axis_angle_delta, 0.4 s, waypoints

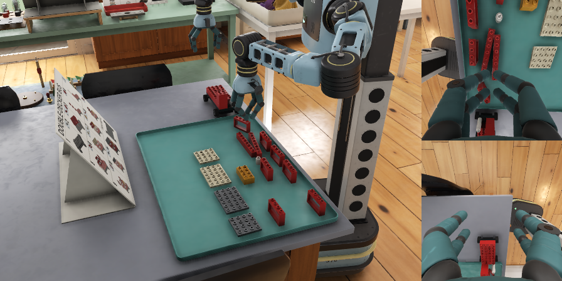R 459 -282 921, 0 1 -100, -98 -21 0, 80, tips 19 -48 131, 19 48 131, -19 48 131, -19 -48 131. L 373 239 876, 0 0 -100, 96 26 -1, 4, tips 18 10 131, 19 -10 131, -19 -11 131, -19 11 131. Base. Camera 574 1417 1510, -6 -85 -52, -100 9 -3

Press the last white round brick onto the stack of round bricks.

right rotation: -1.00 -0.07 0.00 0.1; gripper: 8.0; index: 0.0 0.1 0.0; middle: 0.0 0.0 0.0; ring: 0.0 -0.1 0.0
left position: 0.1 6.8 -0.6; rotation: 0.00 0.01 1.00 28.0; thumb: 0.0 0.0 0.0; index: 0.0 0.0 -0.1; middle: 0.0 0.0 0.0; ring: 0.0 0.0 0.0
base: 0.0 0.0 0.0
